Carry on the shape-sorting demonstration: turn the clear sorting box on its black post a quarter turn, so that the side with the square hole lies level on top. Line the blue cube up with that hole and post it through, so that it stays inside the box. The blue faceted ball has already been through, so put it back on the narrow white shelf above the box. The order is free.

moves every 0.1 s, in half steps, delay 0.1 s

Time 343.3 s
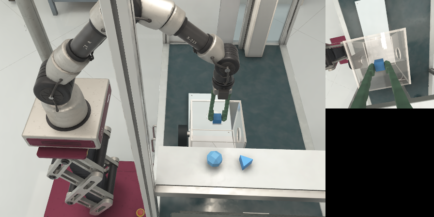C552 R542737420500600494600499495028e464621434

hold
hold
R497486500
R497466500
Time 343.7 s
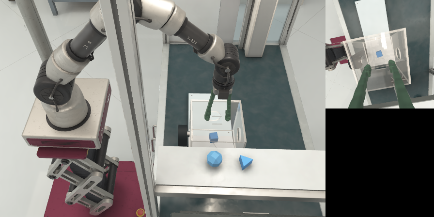C552 R542737420500600494600500495056e464620434

R496440502
R495416504
R494408505
R496412505
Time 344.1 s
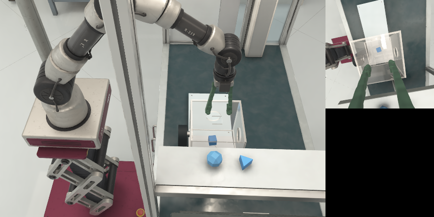C552 R542723420501600494600499495056e457616435

R498430503
R496454502
R496474502
R497488500
